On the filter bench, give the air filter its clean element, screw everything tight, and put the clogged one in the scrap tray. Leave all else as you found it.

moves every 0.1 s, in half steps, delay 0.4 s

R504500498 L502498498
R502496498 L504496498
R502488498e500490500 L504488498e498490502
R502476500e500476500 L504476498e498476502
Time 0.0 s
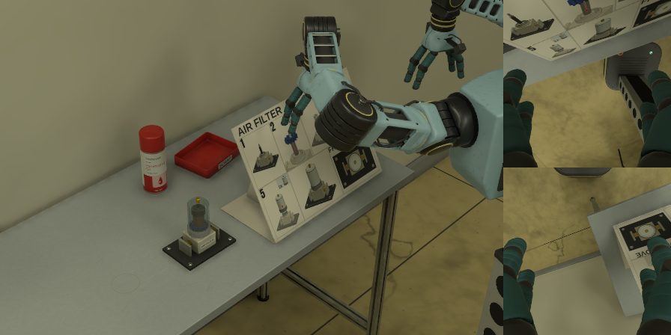C536 R616760706498600500409498458111t519434631i519566631m481566631r481434631e677738734 L536764659500600502590499544112t519566631i519434631m481434631r481566631e546716583

R504462500e500462500 L502462498e498462502
R504450498e500452500 L502450500e500452502
R504438498e498444498 L504438500e498450504
R504436498e496442498 L504436498e498448502
R502438498e498442498 L502436498e498446502
R502442498e498444500 L502440498e498444502
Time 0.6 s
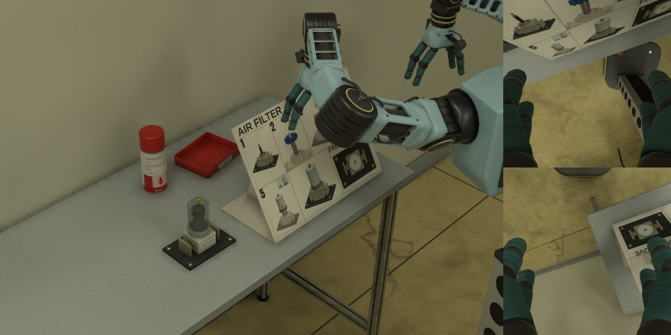C536 R616756706498600500409498458111t519434631i519566631m481566631r481434631e677733734 L536760659501600501590499544112t519566631i519434631m481434631r481566631e546711583

R502444498e500444500 L502442500e500444502
R504446500e500448500 L504446500e500448502
R504448500e500450500 L504448498e498452502
R504446500e500450500 L504446498e498450500
R504448498e500448500 L504448498e498448500
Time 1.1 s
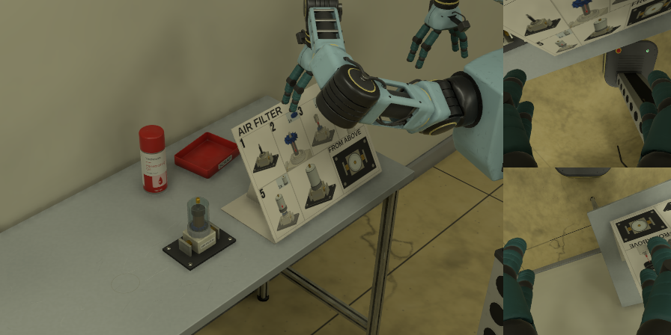C536 R615743706498600500409498458111t519434631i519566631m481566631r481434631e676721734 L536748659501600501590499544112t519566631i519434631m481434631r481566631e546699583

R504446498e500446500 L502446498e498446502
R504446498e500446500 L502444498e500444502
R502448498e500448500 L504446498e500446502
R502448498e498448500 L504446500e500448502
R502452498e498452500 L504450500e498452502
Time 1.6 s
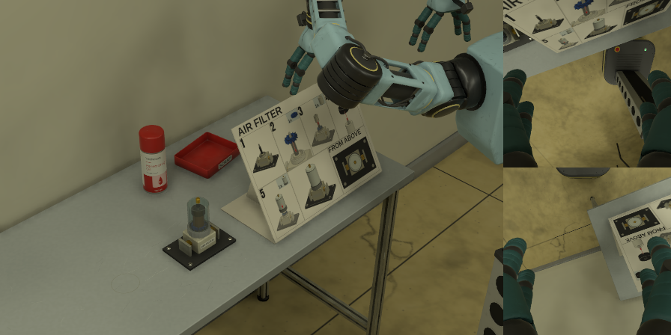C536 R616733706498600500409498458111t519434631i519566631m481566631r481434631e676710734 L536737659501600501590499544112t519566631i519434631m481434631r481566631e546689583

R504448498e498450500 L502448498e498452502
R504448498e500450500 L504448498e498450500
R504446498e500448500 L504448498e498448500
R504446498e500446500 L504446498e498446502
R504450500e500448500 L504448498e498446500
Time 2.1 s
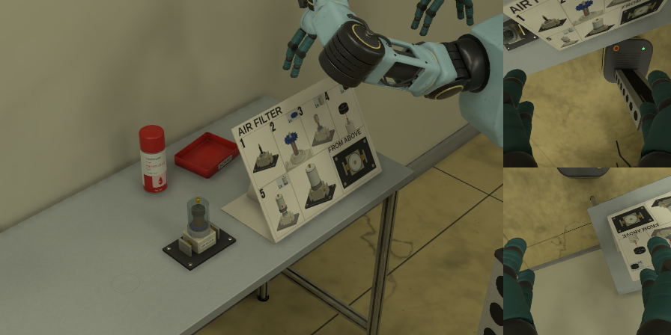C536 R615722706498600500409498458111t519434631i519566631m481566631r481434631e676700734 L536726659501600502590499544112t519566631i519434631m481434631r481566631e546678583

R504458500e502452502 L504456498e500446500
R504470500e502466502 L504470498e500460500
hold
L502492498
hold
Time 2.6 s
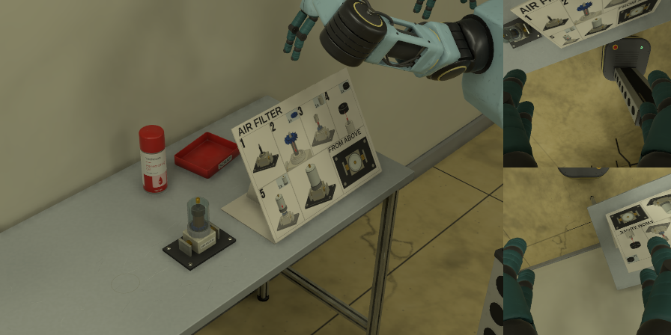C536 R616711706498600500409498458111t519434631i519566631m481566631r481434631e677689734 L536715659501600502590499544112t519566631i519434631m481434631r481566631e546667583

hold
hold
hold
B500503504
B501511513
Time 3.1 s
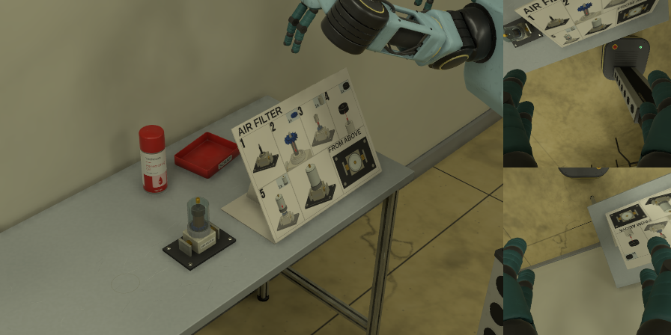C536 R616709706498600500409498458111t519434631i519566631m481566631r481434631e677687734 L536713659501600502590499544112t519566631i519434631m481434631r481566631e546664583

R500498496 B501521526
B501532539
B501540550
B501547558
B500551563
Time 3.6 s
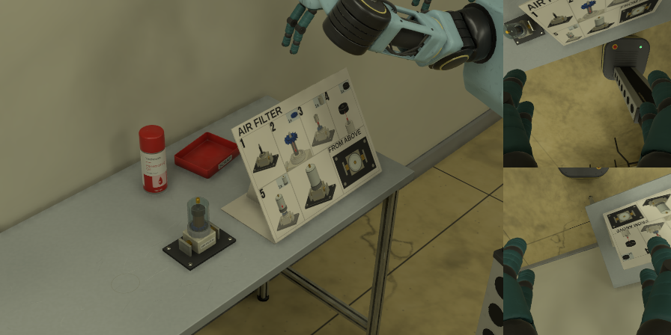C536 R610709704497600500411497455111t519434631i519566631m481566631r481434631e668687733 L533712653500600501588500547112t519566631i519434631m481434631r481566631e544664577

B500552564
B501551563
B501548560
B500543553
B501535544
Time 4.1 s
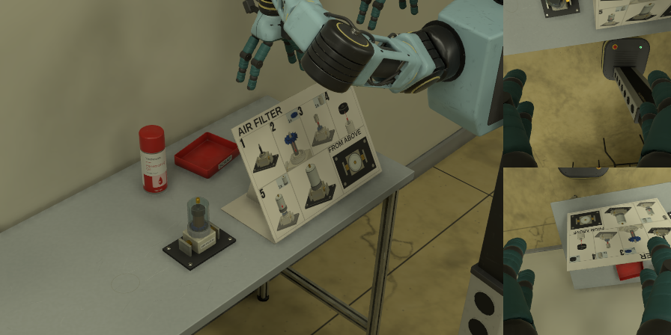C536 R570709678498600500423498437111t519434631i519566631m481566631r481434631e623687721 L505713613500600502576499565112t519566631i519434631m481434631r481566631e536664542

B501526532
B501516520
B501506509
B505501510
B512501522
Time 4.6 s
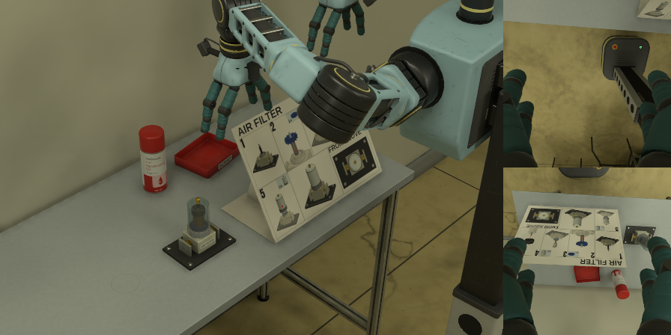C536 R544709652498600500436499423111t519434631i519566631m481566631r481434631e588687705 L492713575500600502563498578112t519566631i519434631m481434631r481566631e535664512

L499500502 B520503538
B527505551
B532507560
B536508567
B538508571
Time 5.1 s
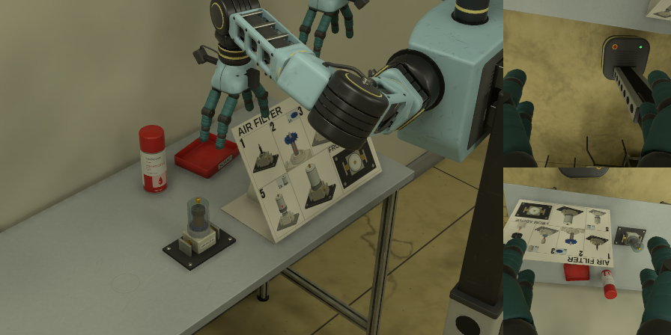C536 R538708649498600499442498419111t519434631i519566631m481566631r481434631e575687703 L492712569499600501556499583112t519566631i519434631m481434631r481566631e537664507

B538508572
B536508569
B532507563
B528506554
B522505543
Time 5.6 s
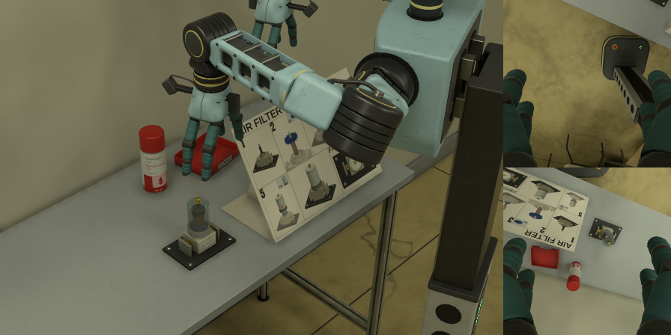C536 R507709635499600499464498407111t519434631i519566631m481566631r481434631e532687698 L484713546500600502534499594112t519566631i519434631m481434631r481566631e545664499

B515503529
B507501514
hold
hold
hold
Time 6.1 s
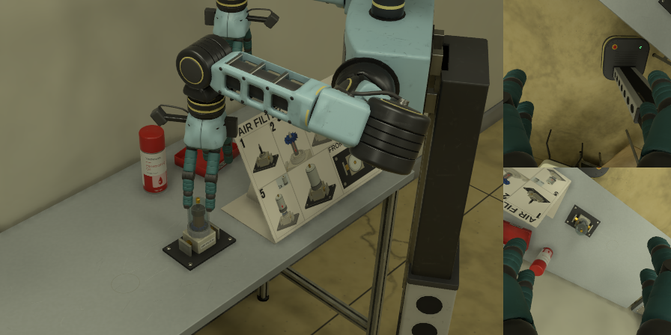C536 R490709620499600499482498402111t519434631i519566631m481566631r481434631e503687687 L483713528499600502516499599112t519566631i519434631m481434631r481566631e552664493

hold
hold
hold
hold
hold
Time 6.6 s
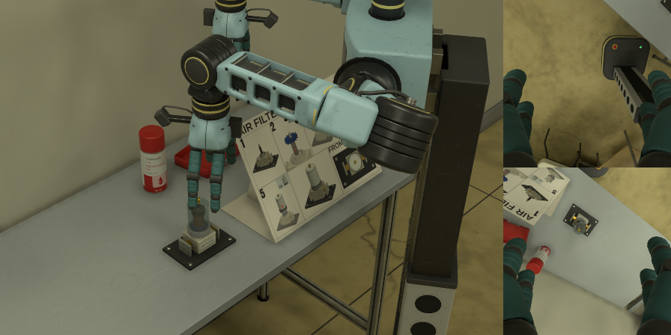C536 R491708621499600498482498402111t519434631i519566631m481566631r481434631e502687686 L484712528499600501515499599112t519566631i519434631m481434631r481566631e552664493

hold
E491502
E471507
E443514
E412521
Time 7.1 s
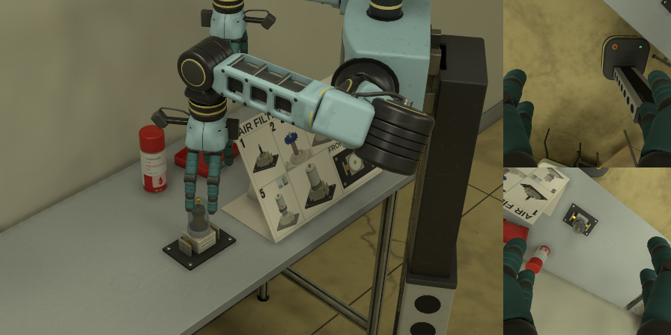C536 R490709620499600498482498402111t519434631i519566631m481566631r481434631e502687686 L484713528499600501515499599112t519566631i519434631m481434631r481566631e552664493

E384527
E362532
E347536
E340538
E341538
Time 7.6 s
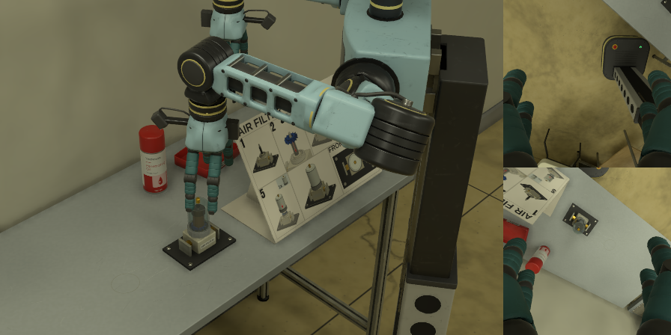C536 R490709620499600498482498402111t519434631i519566631m481566631r481434631e502687686 L484713528499600501515499599112t519566631i519434631m481434631r481566631e552664493

E351535
E369531
E394525
E424518
E456510
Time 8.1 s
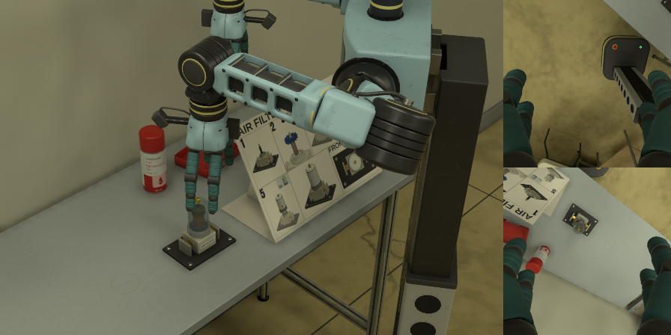C536 R490709620499600498482498402111t519434631i519566631m481566631r481434631e502687686 L484713528499600501515499599112t519566631i519434631m481434631r481566631e552664493

hold
hold
hold
hold
hold
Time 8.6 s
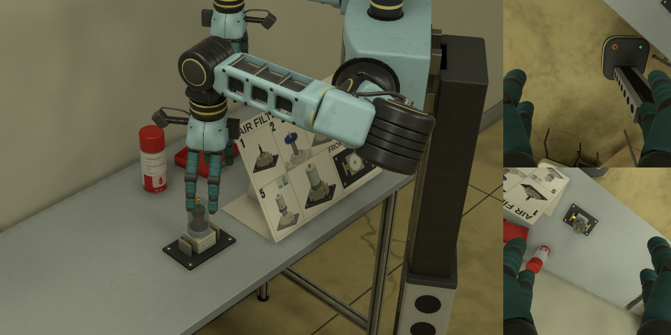C536 R490709620499600498482498402111t519434631i519566631m481566631r481434631e502687686 L484713528499600501515499599112t519566631i519434631m481434631r481566631e552664493

hold
Le495508496
Le483536485
Le472564475
Le463582471
Le459584476
Le457574485
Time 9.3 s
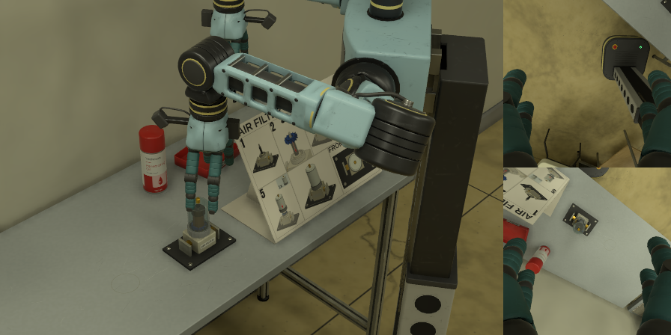C536 R490709620499600498482498402111t519434631i519566631m481566631r481434631e502687686 L484713528499600501515499599112t519566631i519434631m481434631r481566631e552666493

Le463562490
Le468550494
Le472542497
R502506503500502500500t500508500i500492500m500492500r500508500 L500504507500504500500t500492500i500508500m500508500r500492500
R496528505500508500500t500512500i500488500m500488500r500512500e503498512 L489518516500514500500t500488500i500512500m500512500r500488500
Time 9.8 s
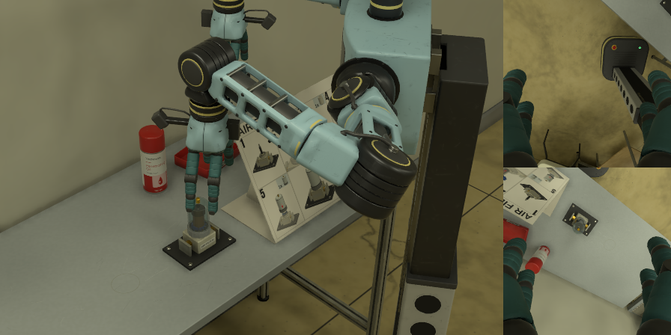C536 R490709620499600498482498402111t519434631i519566631m481566631r481434631e502687686 L484713528499600502515498599112t519566631i519434631m481434631r481566631e545681488

R488556510500518500500t500511500e508496531 L474540533500528500500t500488500i500512500m500512500r500488500
R480588517500530500500t500511499i500489499m500489499r500511499e511492540 L457564558498546501500t500489500i500511500m500511500r500489500
R472614523500540500500t500510500i500489500m500489500r500511500e514498548 L442584577498562501500t500489500i500511500m500511500r500489500
R467634526498546501500t500506501i500491501m500491501r500509501e513520539 L434598590498572501500t500489500i500511500m500511500r500489500e402542525
R462646526498548501500t500501500i500499500m500499500r500501500e508542531 L429606593500576500500t500489500i500511500m500511500r500489500e398542534
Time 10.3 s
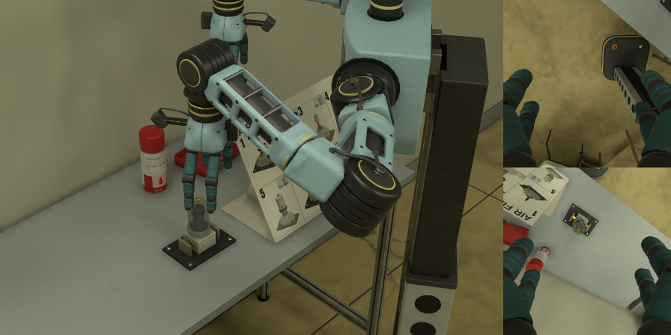C536 R490713620499600499479498402095t519445631i519556632m481556632r481444632e503687688 L482715530499600502522498598095t519555631i519444631m481444631r481556631e540687488

R461652527498550501500t500506500i500491500m500491500r500509500 L424608593501578502500t500489500i500511500m500511500r500489500e400548545
R462654529498550501500t500519498i500473497m500473497r500527497 L424608593502580503500t500489500i500511500m500511500r500489500
R463654528498550501500t500501500i500498500m500498500r500502500e509582511 L424610593502580503500t500495500i500510500m500510500r500490500
R463654528499550503500t500496500 L425610595502580503500t500495500i500505500m500505500r500495500
R465654527501550502500i500513500m500513500r500487500 L427610594502578503500t500499500i500501500m500501500r500499500
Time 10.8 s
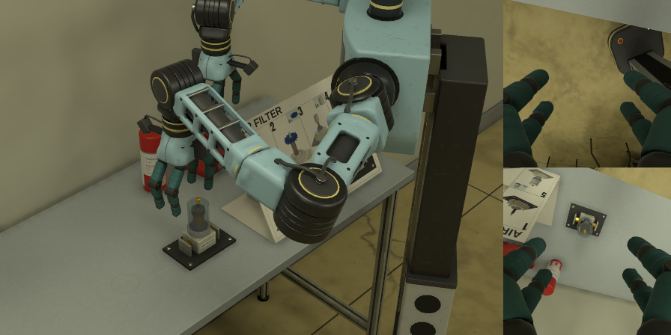C536 R482740625499600499449499414077t519453631i519547632m481547632r481453632e505691696 L468735547501600501565499576065t519539631i519458631m481458631r481541631e520695494

R467652526501548502500 L428610591502578503500t500492498i500509498m500509498r500491498
R470646524499542503500 L428610591500580504500t500498499i500503499m500503499r500497499
R475634521499536503500 L428610591500580504500t500500499i500502500m500502500r500498500
R485612514499526503500i500501500m500501500r500499500 L429608593500578504500t500503501
R495584508499516503500 L433602585502570503500
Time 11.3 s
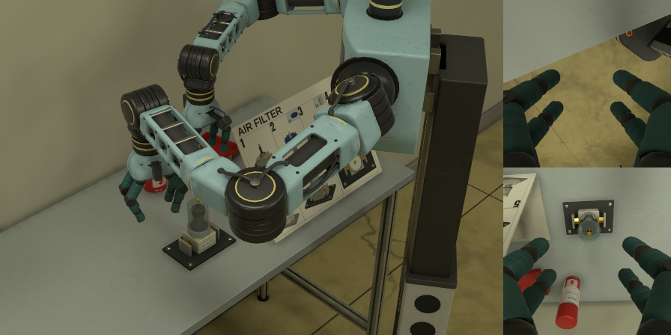C536 R475771629499600500422499437072t519455631i519543631m481543631r481457631e507707696 L452758566502600502595497530048t519531631i519467631m481467631r481533631e502707508

R500550504 L445584570502558503500i500499500m500499500r500501500
R503522501 L461560551502544503500
L479534530
L492514514500512504500
hold
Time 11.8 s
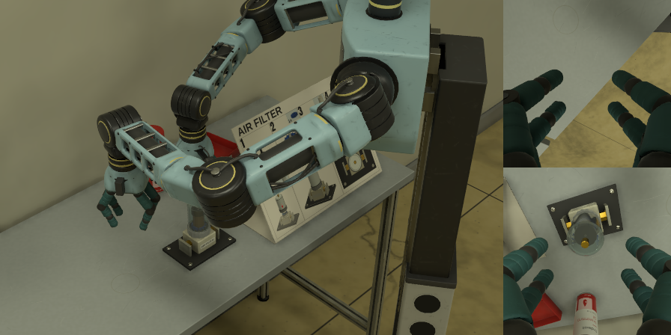C536 R471793632498600500413499452073t519455631i519545631m481545631r481455631e509718693 L437779584503600501598497479046t519531631i519469631m481469631r481531631e491716529

hold
hold
hold
hold
hold
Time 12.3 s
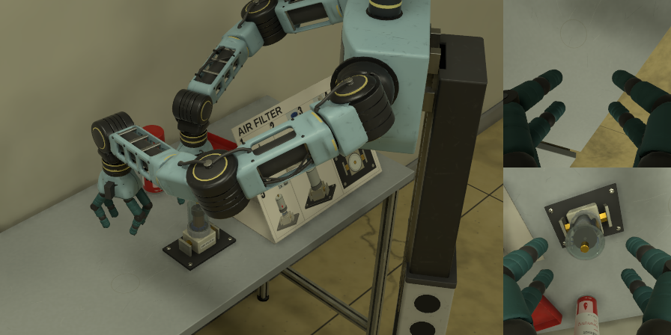C536 R471794632498600500412498452073t519455631i519545631m481545631r481455631e509718693 L435784588501600501595499468046t519531631i519469631m481469631r481531631e489717534

R504498502
hold
L504498502
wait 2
L503498501
Rt500502500i500498500m500498500r500502500
R506514498500502500500t500504500i500494500m500494500r500506500e497498495
R510534496500504500500t500501500i500499500m500499500r500501500e501510490
R510558496500504500500t500507500i500490500m500490500r500510500
R508574497500504500500t500501500i500500499m500500499r500500499
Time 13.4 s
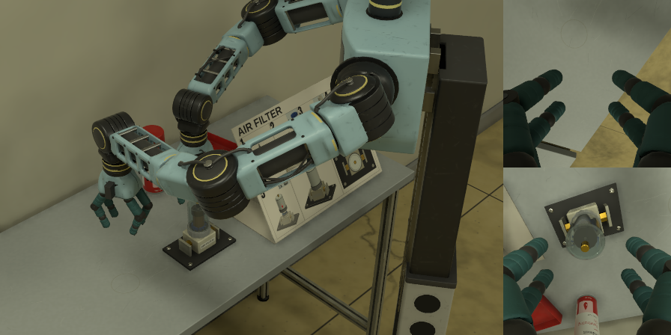C536 R471794632498600500412498452073t519455631i519545631m481545631r481455631e509718693 L435784588501600501595499468046t519531631i519469631m481469631r481531631e489717534

R506574498i500501500m500501500r500499500
R507564500i500503500m500503500r500497500
R504542500
R503522501
hold
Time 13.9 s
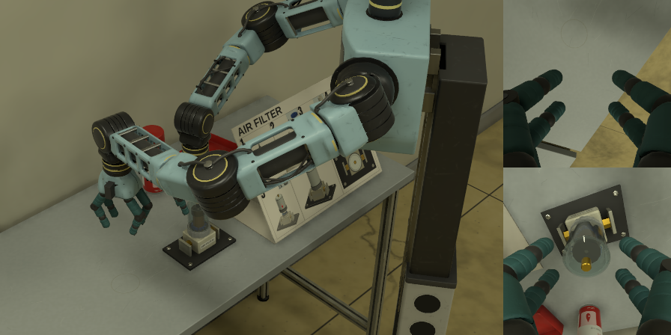C536 R472805631498600500411499454064t519460631i519540631m481540631r481460631e510723690 L435784588501600501595499468046t519531631i519469631m481469631r481531631e489717534

hold
hold
Rt500502500i500498500m500498500r500502500
Rt500505500i500495500m500495500r500505500
hold
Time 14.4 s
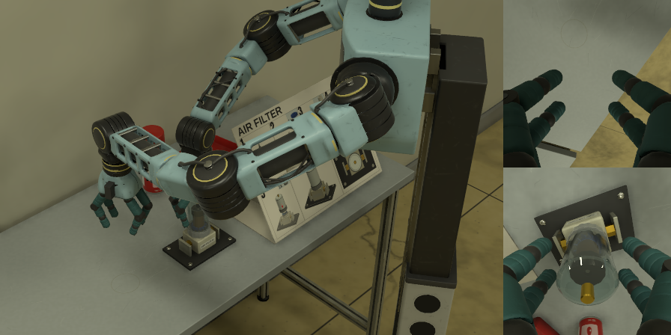C536 R473811631498600500411498454066t519459631i519541631m481541631r481459631e511726688 L435784588501600501595499468046t519531631i519469631m481469631r481531631e489717534

Rt500505500i500495500m500495500r500505500
Rt500505500i500495500m500495500r500505500
Rt500505500i500495500m500495500r500505500
Rt500505500i500495500m500495500r500505500
Rt500505500i500495500m500495500r500505500
Rt500505500i500495500m500495500r500505500
Rt500505500i500495500m500495500r500505500
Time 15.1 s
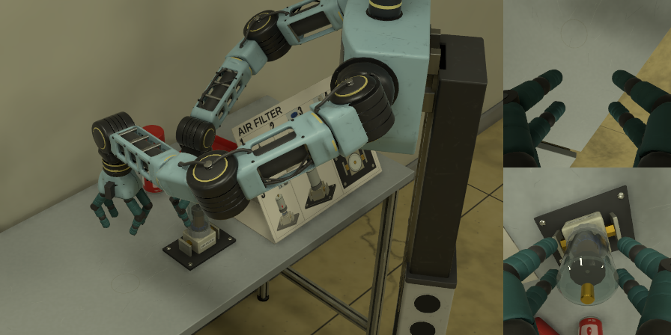C536 R472811631498600500411498454053t519466631i519535631m481535631r481465631e511725688 L435784588501600501595499468046t519531631i519469631m481469631r481531631e489717534

Rt500506500i500495500m500495500r500505500
Rt500506500i500495500m500495500r500505500
Rt500506500i500494500m500499500r500506500
Rt500501500i500494500r500501500
Rt500504499i500495499m500494499r500505499
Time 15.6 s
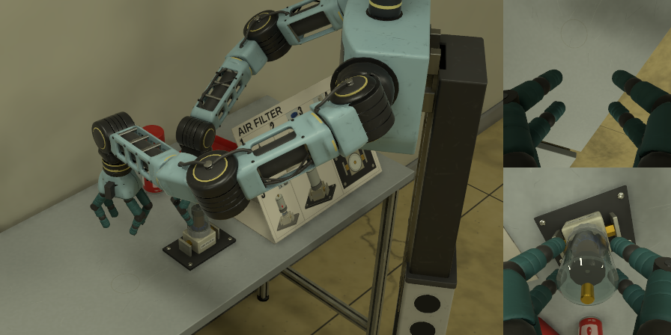C536 R472811631498600500411498454039t519473631i519529631m481529631r481471631e511725688 L435784588501600501595499468046t519531631i519469631m481469631r481531631e489717534

Rt500517494i500476491m500473491r500524491
Rt500526489i500463482m500461482r500538482
Rr500536483
Rt500525488i500463480m500461480r500539480
Rt499528486i500460476m500457476r500542476
Rt499530484i500456472m500454472r500546472
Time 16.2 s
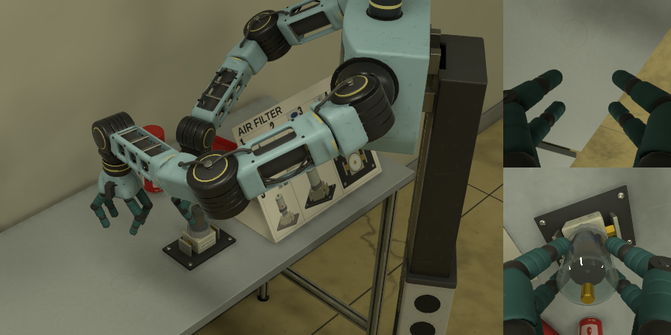C536 R472811631498600500411498454029t519478631i519524631m481526631r481475631e511726688 L435784588501600501595499468046t519531631i519469631m481469631r481531631e489717534

Rt499530484m500453471r500546471
hold
Rm500454471
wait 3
R503496501
hold
hold
R501496502500452500500
R501494502500404500500e491484496
R501494502500366500500
R501494502499352498500
R499494503499348498500e488478496
R498494501499346498500
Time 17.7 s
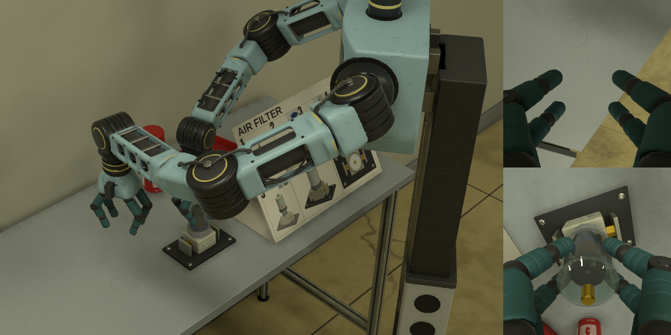C536 R472811631497600500418498443026t520480630i519522631m481525631r481476631e511725688 L435784588501600501595499468046t519531631i519469631m481469631r481531631e489717534

R498494501500346500500
R500494500500346500500
R499494498500348500500t498529485i501456471m501454471r501546470e490482492
R499494498500348500500
R501494497500346500500
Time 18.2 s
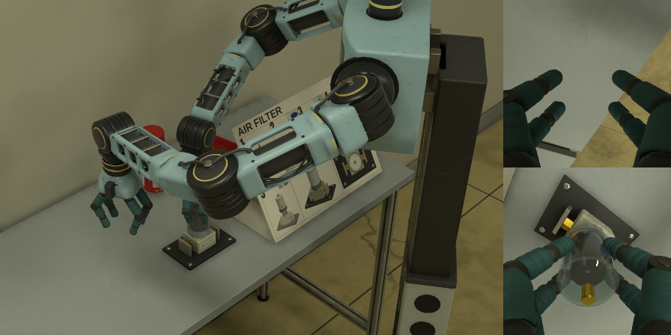C536 R471811633499600498507498400026t520480630i519522631m481525631r481476631e509721688 L435784588501600501595499468046t519531631i519469631m481469631r481531631e489717534

R502494496500346500500
R502494496500346500500e492484491
R503494498500346500500
R505494497500346500500
R505494497500354500500
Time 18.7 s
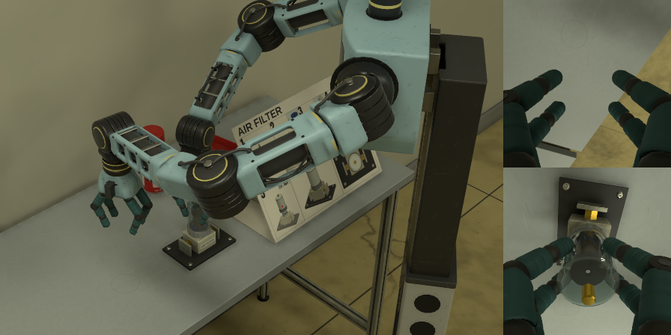C536 R469811632502600498592497460026t519480630i519522631m481525631r481476631e507718687 L435784589501600501595499468046t519531631i519469631m481469631r481531631e489717534

R506494498500396500500
R506494498500442500500
hold
hold
hold
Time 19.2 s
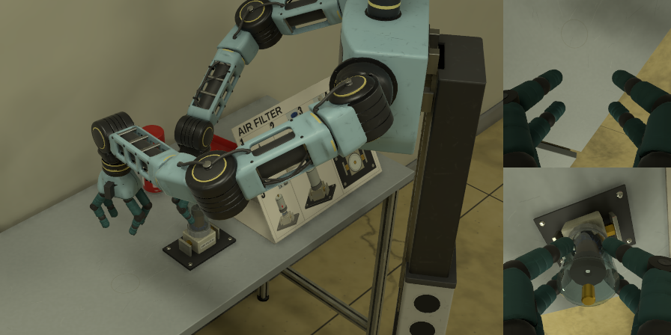C536 R468811630503600500580497560026t519480630i519522631m481525631r481476631e506716686 L434784588501600501595499468046t519531631i519469631m481469631r481531631e489717533

hold
Rt499516494i501475489m501473489r501526489
Rt499500500i500499500m500501500r500499500
Rt500498500i500502500m500502500r500498500
R506494498500508500500t500496500i500504500m500504500r500496500e497494495
R506496498500550500500t500490500i500509500m500509500r500492500e500500496
R506496498500596500500t499488500i500510500m500510500r500491500
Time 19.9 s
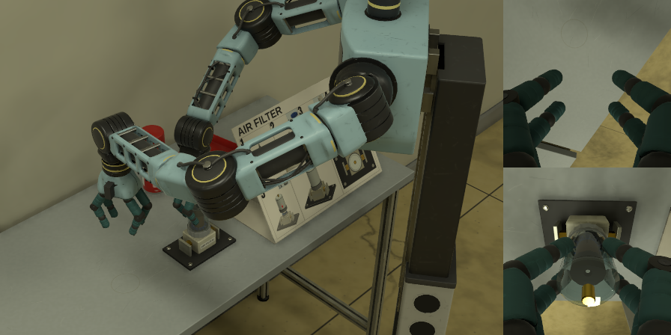C536 R469811630503600501569497573028t519479630i519523631m481526631r481475631e506716686 L434784588501600501595499468046t519531631i519469631m481469631r481531631e489717533

R504498500500632500500t499489500m500505500r500494500
R502500503500646500500t499496500i500503500m500501500r500498500e504510502
R502500503500652500500
R501500502500654500500t500502501
R503498501500654500500m500499500
